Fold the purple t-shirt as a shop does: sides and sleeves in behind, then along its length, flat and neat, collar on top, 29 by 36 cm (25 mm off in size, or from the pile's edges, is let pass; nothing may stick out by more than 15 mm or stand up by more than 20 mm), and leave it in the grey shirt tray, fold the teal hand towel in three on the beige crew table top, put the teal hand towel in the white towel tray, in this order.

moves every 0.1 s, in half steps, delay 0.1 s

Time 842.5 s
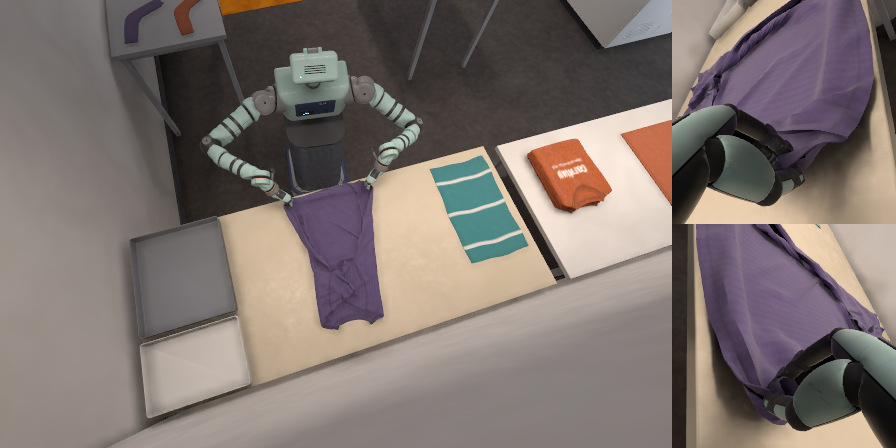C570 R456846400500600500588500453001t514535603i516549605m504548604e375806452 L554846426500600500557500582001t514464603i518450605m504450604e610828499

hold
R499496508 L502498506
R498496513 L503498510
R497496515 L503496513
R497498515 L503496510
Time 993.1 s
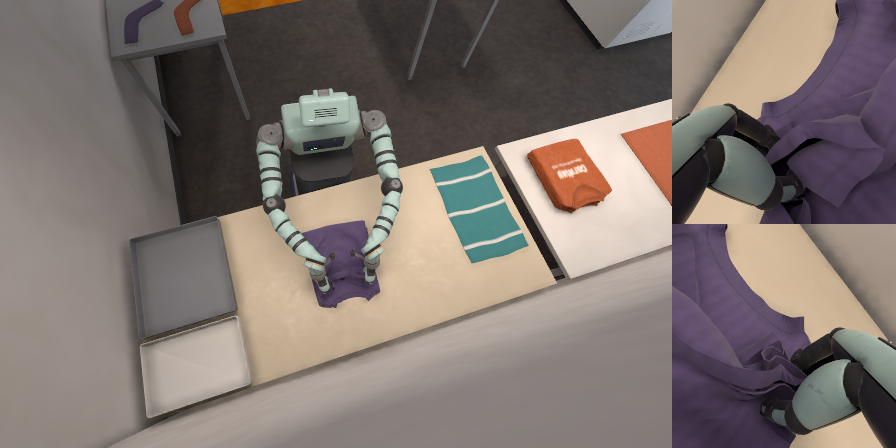C570 R500850306494598517532518407010t513528603i518551605m504551604e449801379 L547850316498598518488482598011t512472604i517448605m504449606e572802402

R500496497490500498500t500495501 L503496497492500499500t500504501i500497501m500497500
R502496496492500497500t500491501i500509500m500509500 L502496496492500499500t500508500i500493500m500492500
R502496496492500497500t500490501i500510500m500510500 L502496496492500499500t500510500i500490500m500490500
R502496496492500497500 L503496495492500499500
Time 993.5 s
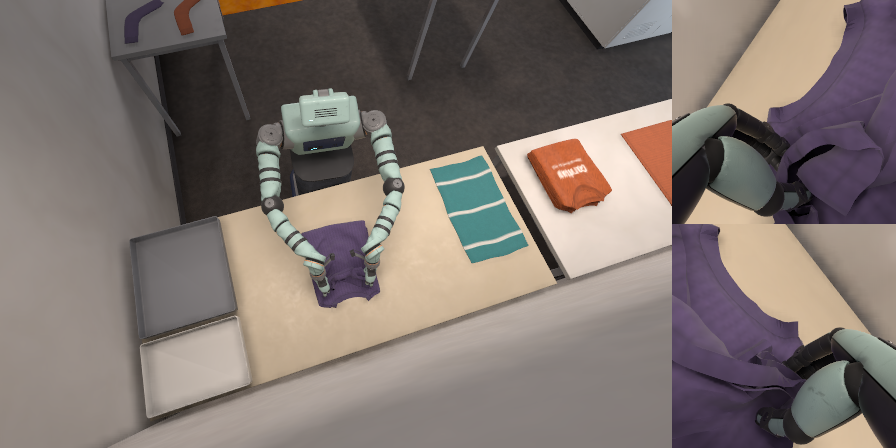C570 R501850304496599511533512406026t513520604i518559605m504559605e448802379 L547850314499599512488488599025t512479605i517442605m504442605e574802402

R500496494492500497500 L503496492492500499500e493496498
R501496492492500497500m500502500e511498501 L503498492492500499500e490496498
R502496487490500498500 L504496489490498498500e487502498
R504496489490500498500 L504496489490500498500e487506498
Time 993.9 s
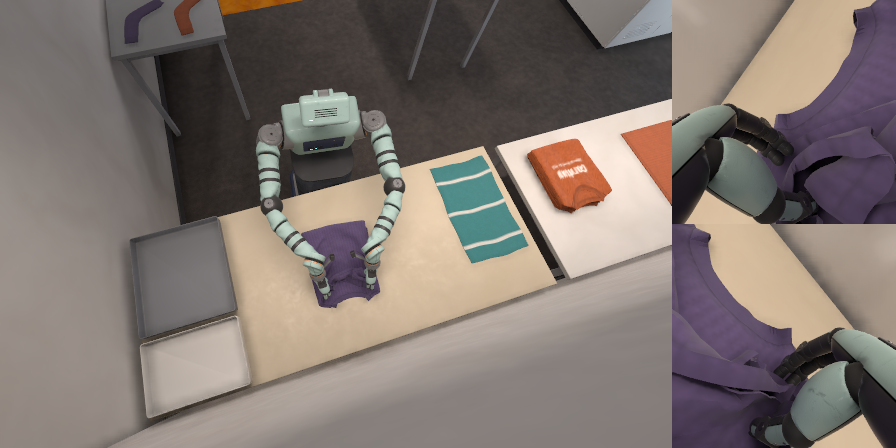C570 R502850301499600504533504406039t513513605i518565606m504565605e448802379 L549850311500600504487496599039t512486605i517435605m504435605e574802402

R502498490490500498500 L504496489492500499500e486508499
R502496490492500497500 L503496492490500501500e490506498
R502496493492500497500 L503496495489500499500
R500496497490500498500 L503496497490500498500
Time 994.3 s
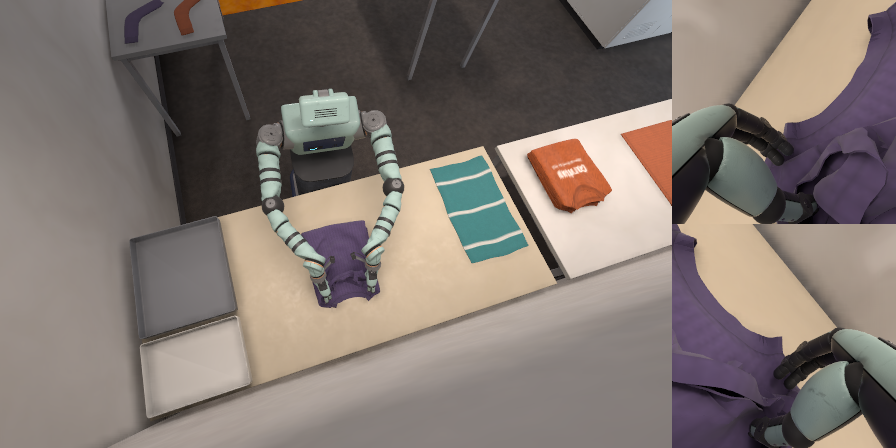C570 R503850298501600499533498406039t513513605i518565606m504565605e448802379 L549850308500600498488502599039t512486605i517435605m504435605e574802402

R497496500490500498500t500499500i500502500m500502500 L500496500492500499500t500502500i500498500m500498500
R496492501t500498500 L500492503
R495486504499500498500i500502500 L501486504
R497478505t500498500i500502500m500502500 L501478504t501502500i500498500m500498500
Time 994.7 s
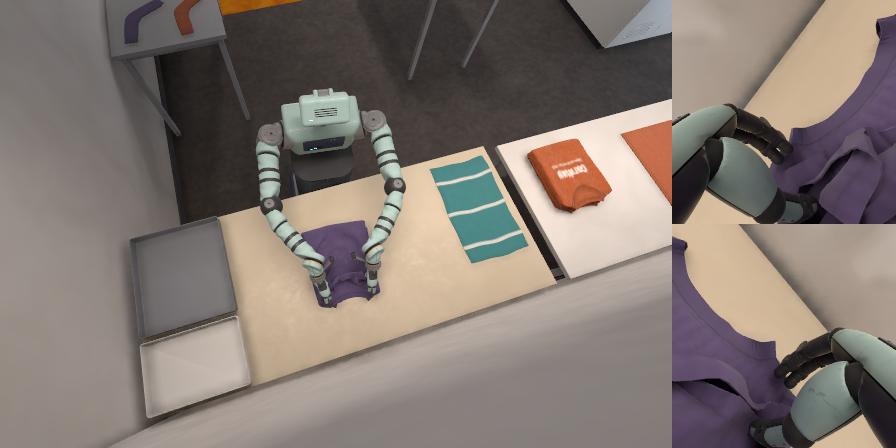C570 R502849296502600493533493406042t513512605i518567606m503567605e446802379 L550849307501600493488507599042t512488605i517433605m503433605e575802403

R497470505t500498500i500502500m500502500 L502470506t501502500m500498500
R494462505t500497500i500503500m500503500 L504462507t500503500i500497500m500497500
R494458505t500498500m500502500 L501458507
R495456507t500497500i500503500m500503500 L501456507t500504500i500497500m500497500
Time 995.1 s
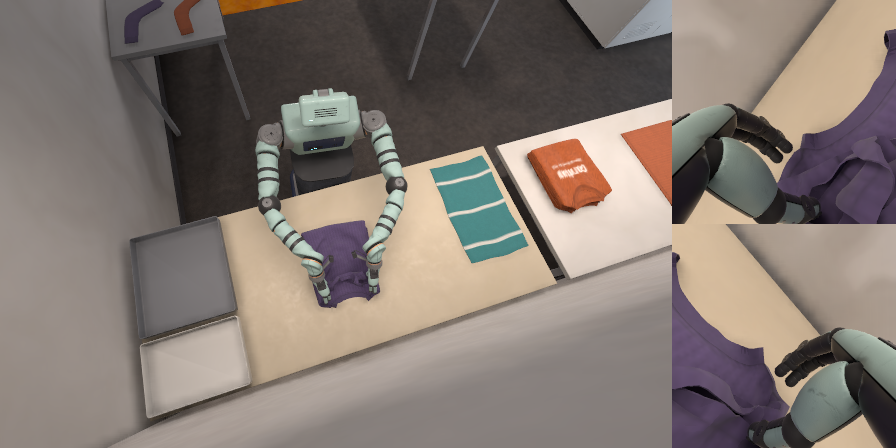C570 R501843296502600493533493406047t513509605i518569606m503570605e444799379 L550843307501600493488507599047t513490605i517431605m503431605e577799403

R494456508 L502456509
R495470507 L501470507m500498500
hold
hold
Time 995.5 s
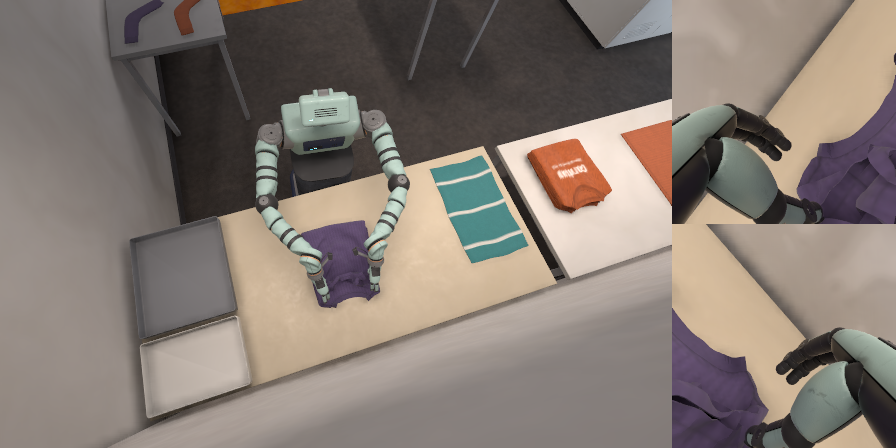C570 R501836297503600493533493406052t512507605i518571606m503572605e443797379 L550836308501600493488507599052t513493605i517429605m503428605e577797403

hold
hold
hold
R498502507503502500500t500498500i500502500m500502500 L501504507503500500500t500502500i500498500m500498500
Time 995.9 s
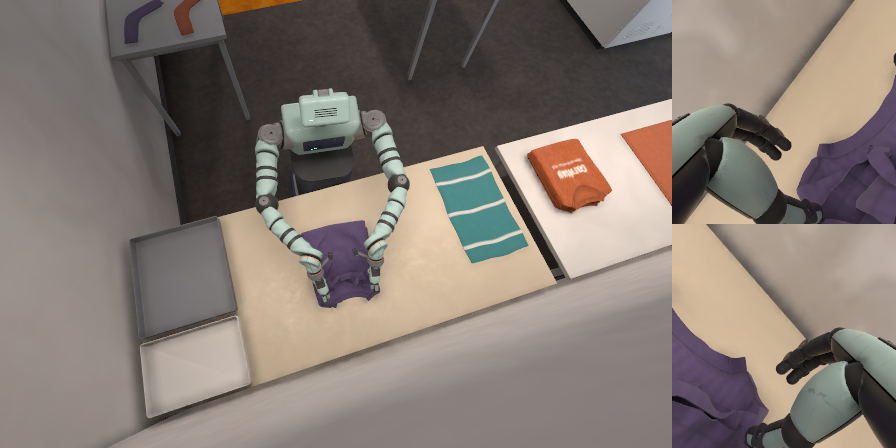C570 R501836297502600494533493406052t512507605i518572606m503572605e443797379 L550836308501600494488506599052t513494605i517428605m503428605e577797403

R497510508506504500500t500497500i500503500m500503500 L502510509506498500500t500503500i500496500m500497500
R497514508507504502500 L502512511506498500500t500503500m500497500
R497512508507504502500t500497500i500503500m500502500 L502512511507498502500t500503500i500497500m500497500
R498510510505504503500m500502500 L502512511507498502500t500503500i500497500m500497500
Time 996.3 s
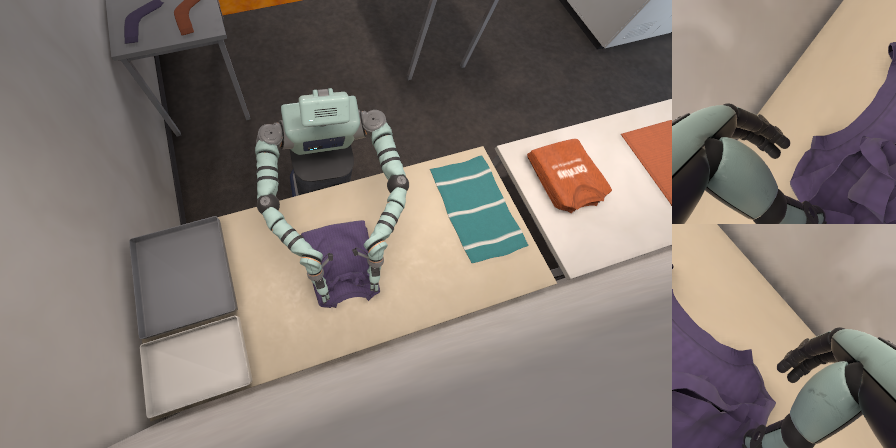C570 R500839298501600498530498405057t512504605i518575606m503575605e445798379 L551839309500600498486502599059t513496605i518425605m503425605e577798403

R497512508505502503500t500497500i500503500m500503500 L501512510507498499500t500503500i500497500m500497500
R497512508507502502500m500502500 L501512510507498499500t500503500i500497500m500497500
R498512510507504502500t500497500i500502500m500503500 L501510510507498502500t500504500i500497500m500497500
R497512508507504502500m500502500 L500512513507498502500i500497500m500497500
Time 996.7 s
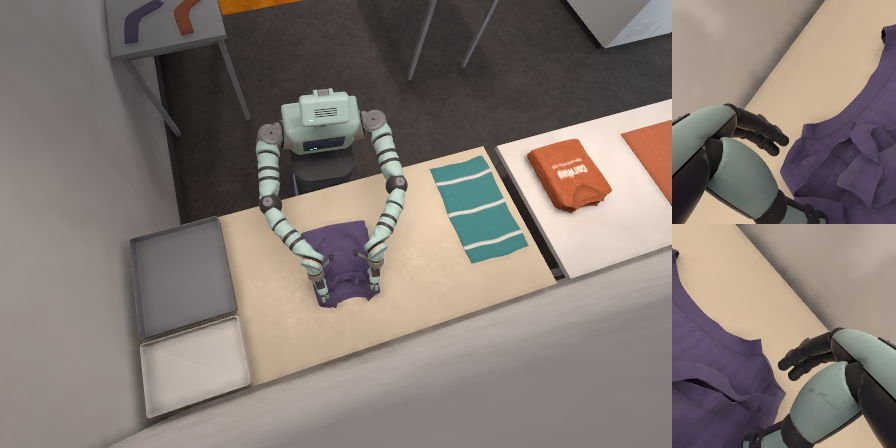C570 R500843299499600503528503404063t512501605i518577606m503577605e447799379 L551843311499600504485496599066t512500605i518421606m503421605e575799402

R497510508507504502500 L502510511506498500500
R499504508 L501504507
L500500506503500500500
hold
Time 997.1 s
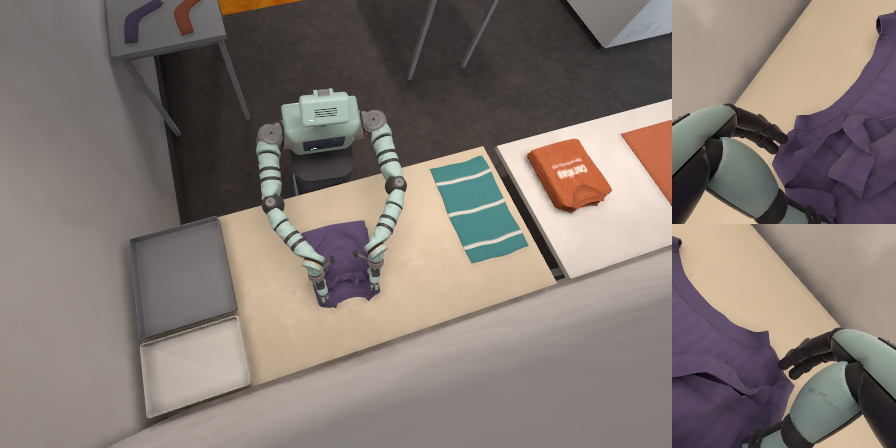C570 R500845300499600507526507404065t512500605i518578606m503579605e449799379 L551845312499600507484493598070t512502605i518419606m503419605e575800402

hold
R498506504i499501500 L500504506
R498514504 L498514504
R500518506 L500518503
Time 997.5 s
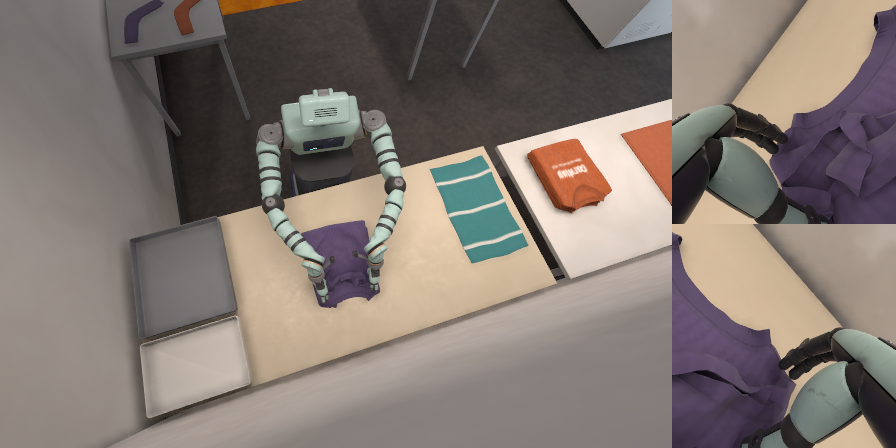C570 R499847300499600507526507404066t512500605i518579606m503579605e449800379 L551847312499600507484492598070t512502605i518419606m503419605e574801402

R498518507t500499500 L498518504497500500500
R498516507 L498516504
R500514506m500501500 L498514504
R500512506 L498514504
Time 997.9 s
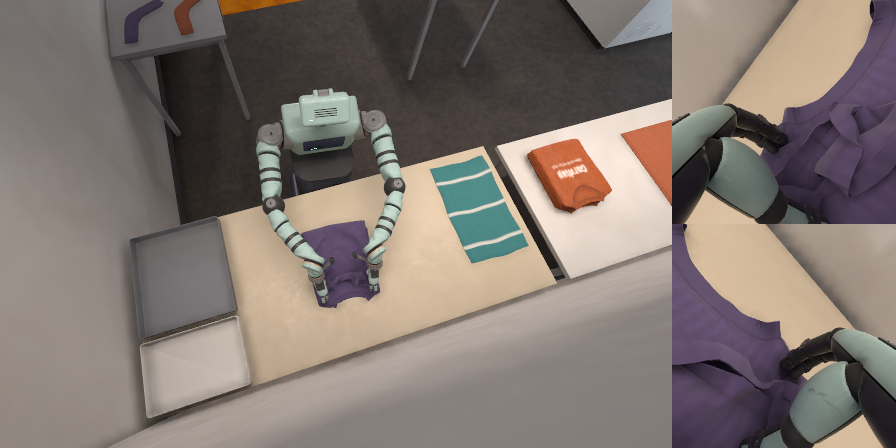C570 R500852300499600507526507404067t512499605i517579606m503579605e449802379 L551852312499600506484494599070t512502605i518419606m503419605e574803402

R500510506i500501500 L500510506
R500508506497500500500 L500506506
R500504506 L500502503
Rt501500500
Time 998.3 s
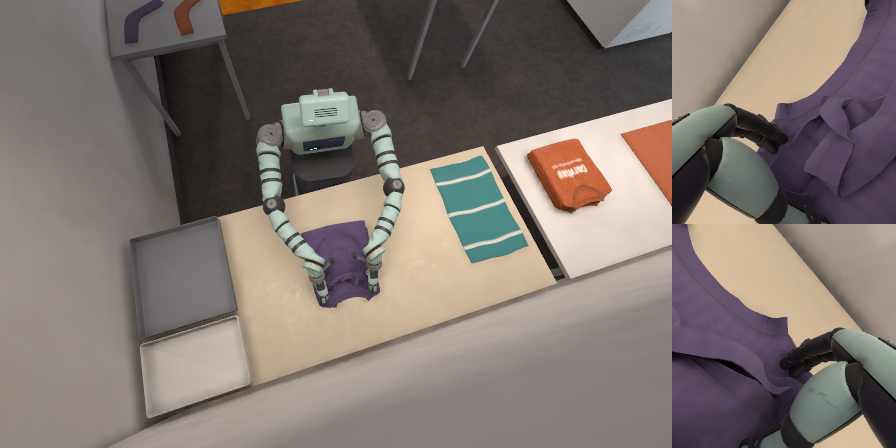C570 R500854300499600506526506404068t512499605i517580606m503579605e449804380 L551854311499600506484494599070t512502605i518419606m503419605e573804402

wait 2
Rt501503500i500499500m500497500 Lt500498500i500502500m500503500
Rt501506501i500498500m500498500 Lt500494501i500504501m500502500
Rt501521500i500488501m500493500 Lt501479501i500513501m500507500
Rt502535496i500478500m500488499 Lt502465497i499522500m500512499
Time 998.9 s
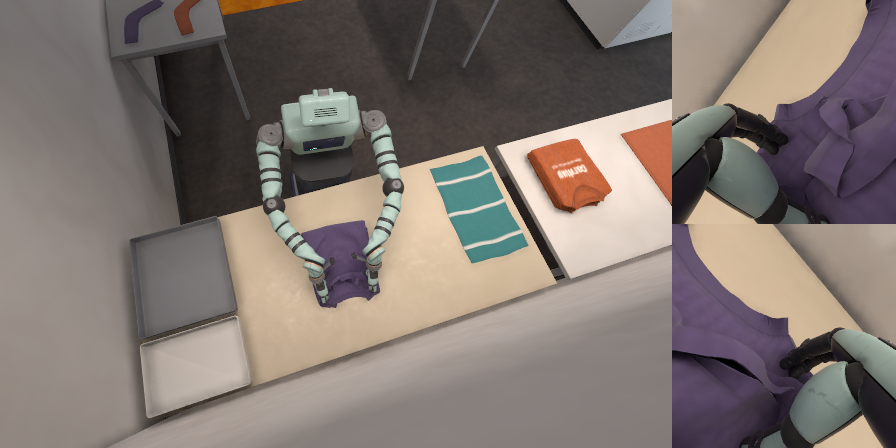C570 R500854300499600506526506404064t512501605i517578606m503578605e449804380 L551854311499600506484494599065t513499605i518422606m503421605e573804402

Rt503536493i500478498m500487498 Lt502465494i499522498m500512499
Rt503528491i500480495m500485498 L501498504t502471489i500522494m500515497
Rt502517493i500485495m500485498 Lt502478489i500520493m500518497
Rt500502499i500496498m500493499 Lt500494497i500508497m500511499
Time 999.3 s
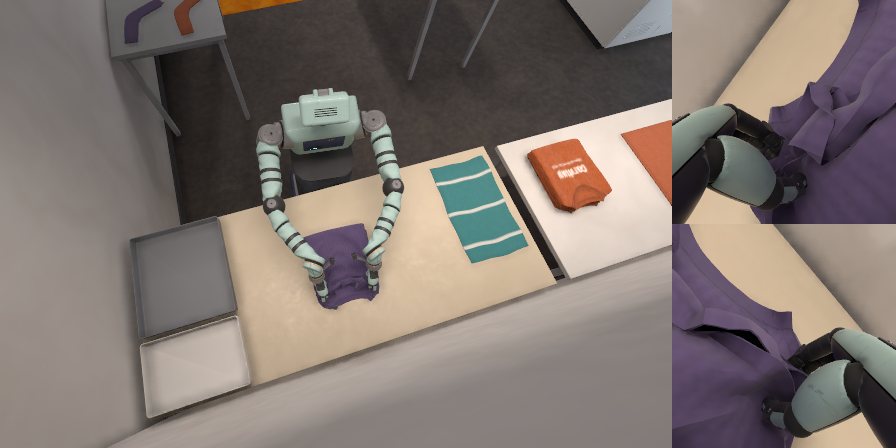C570 R500854300499600506526506404010t515535600i517554604m503562604e449804380 L551854311499600506484494599010t514464600i517446604m503437603e573804402

Rt498485504i500509501m500505501 Lt499514504i500493501m500495502
Rt498474505i500517502m500513502 Lt499528505i501483502m500485503
Rt498473504i500517502m500513502 Lt499529503i501481501m500484501
Rt499477501i500510501 Lt499525500i500488500m500491500
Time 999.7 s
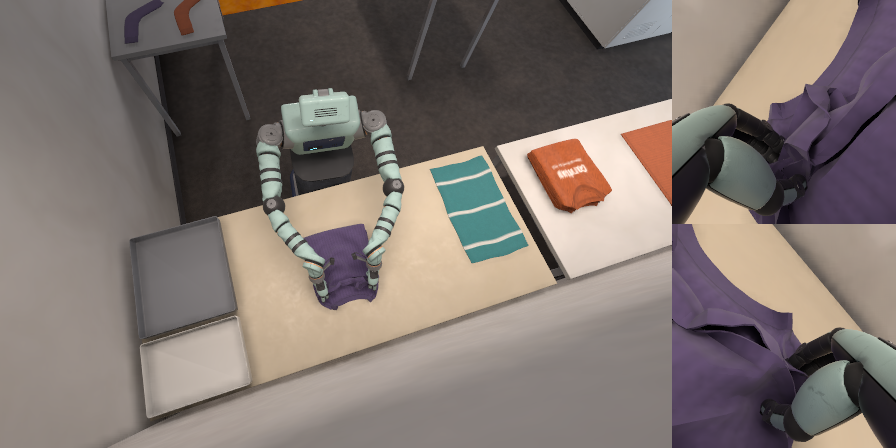C570 R500854300499600506526506404033t513520604i518565605m503566605e449804380 L551854311499600506484494599033t513481604i518435605m503434605e573804402

R498498507t500483499i500503500m500503500 Lt499517499i500496500
Rt500488499 Lt500511498
Lt500501500
Rt501507501i500497500m500497500 Lt500490501i500506500m500503500
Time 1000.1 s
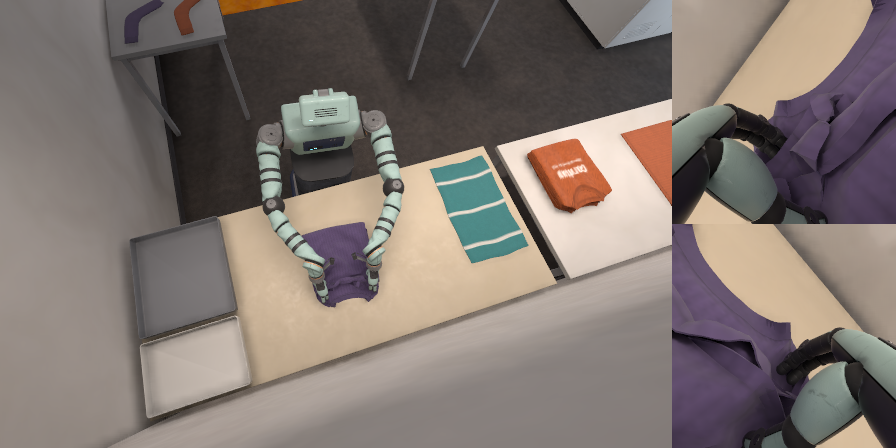C570 R500854300499600506526506404057t512501604i518571606m503571605e449804380 L551854311499600506484494599061t513501603i518428605m503428605e573804402

Rt501524499i500488499m500493499 Lt501475500i500514499m500507499
Rt502537494i500480497m500489498 Lt502464495i499521496m500511498
Rt503538490i500478495m500487497 Lt503464490i499522494m500513497
Rt502524492i500484496m500487498 Lt502477492m501511498
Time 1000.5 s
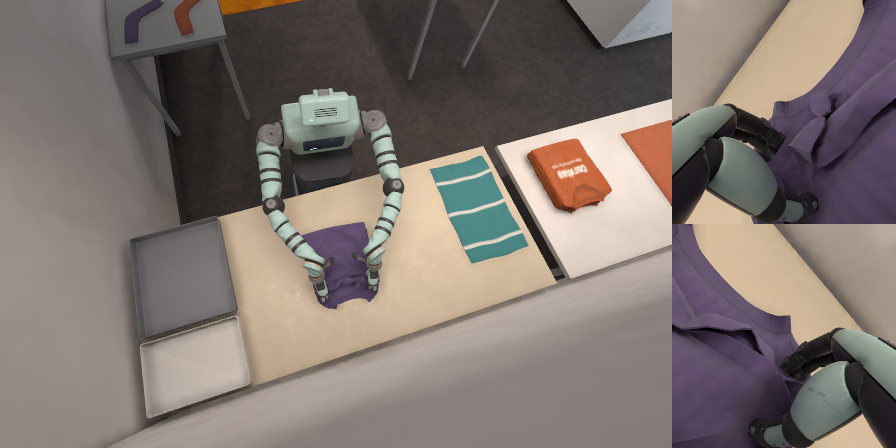C570 R500854300499600506526506404020t513526602i518556604m503563604e449804380 L551854312499600506484494599020t513473603i517445603m503437604e573804402

Rt501506499i500494499 Lt501495498i500503500m500504500
Rt500498502i499497500m500495501 Lt499510503i501493502m500496502
Rt499497502i499498500 Lt499520504i501487503m500491503
Rt499496502i500499501 Lt499521503i501486502m500492502
